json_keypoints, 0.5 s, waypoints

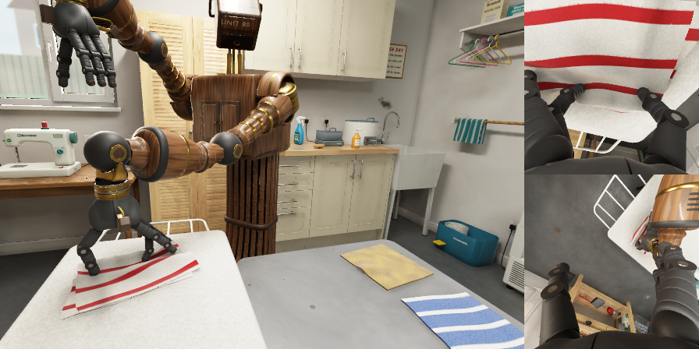R 675 15 1268, 0 0 -100, 0 100 0, 126, tips 0 -75 145, 23 74 147, 0 74 147, -23 74 147. L 732 179 898, -1 0 -100, 88 -47 -1, 78, tips 0 48 144, 23 -101 130, 0 -47 147, -23 -102 130. Camera 1037 668 1220, -86 -45 -24, -47 88 3
{"right": {"points": [674.8, 15.0, 1388.1, 674.8, -58.2, 1268.1, 674.7, 87.9, 1268.0], "thumb": [0.0, -75.3, 145.1], "index": [23.0, 73.6, 146.7], "middle": [0.0, 73.6, 146.7], "ring": [-23.0, 73.6, 146.7]}, "left": {"points": [733.1, 178.7, 1018.0, 775.2, 155.9, 897.6, 688.8, 201.9, 898.4], "thumb": [0.0, 48.4, 144.5], "index": [23.0, -100.9, 130.3], "middle": [0.0, -47.1, 146.6], "ring": [-23.0, -101.7, 130.0]}}

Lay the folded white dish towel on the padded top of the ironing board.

{"right": {"points": [675.9, 14.2, 1387.6, 675.8, -58.9, 1267.6, 675.9, 87.2, 1267.6]}, "left": {"points": [733.2, 173.9, 1013.1, 753.0, 162.4, 892.6, 708.2, 186.3, 893.7], "thumb": [0.0, 28.8, 143.6], "index": [23.0, -88.4, 138.8], "middle": [0.0, -27.9, 145.3], "ring": [-23.0, -90.0, 138.9]}}
